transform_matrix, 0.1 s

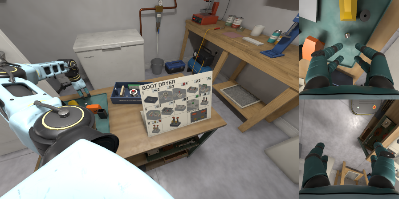R 382 -260 313, 0 0 -100, 0 100 0, 112, tips 19 -66 131, 19 66 131, -19 66 131, -19 -66 131. L 200 716 82, 0 -1 -100, 19 98 -1, 28, tips 18 22 131, 19 -22 131, -19 -22 131, -19 21 131. Base. Head 42 48. Camera 110 54 607, 50 45 -74, 67 -74 0
right matrix: -1.000 0.001 -0.001 0.382 0.001 1.000 0.001 -0.260 0.001 0.001 -1.000 0.313; gripper: 0.112; thumb: 0.019 -0.066 0.131; index: 0.019 0.066 0.131; middle: -0.019 0.066 0.131; ring: -0.019 -0.066 0.131
left matrix: -0.982 0.187 -0.001 0.200 0.187 0.982 -0.006 0.716 0.000 -0.007 -1.000 0.082; gripper: 0.028; thumb: 0.018 0.022 0.131; index: 0.019 -0.022 0.131; middle: -0.019 -0.022 0.131; ring: -0.019 0.021 0.131
base: 0.000 0.000 0.000
head: 0.734 0.839

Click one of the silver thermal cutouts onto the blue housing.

right matrix: -1.000 0.001 -0.002 0.382 0.001 1.000 0.001 -0.259 0.002 0.001 -1.000 0.313
left matrix: -0.987 0.161 0.029 0.199 0.161 0.987 -0.003 0.716 -0.029 0.002 -1.000 0.080; gripper: 0.027; thumb: 0.018 0.021 0.131; index: 0.019 -0.021 0.131; middle: -0.019 -0.021 0.131; ring: -0.019 0.022 0.131
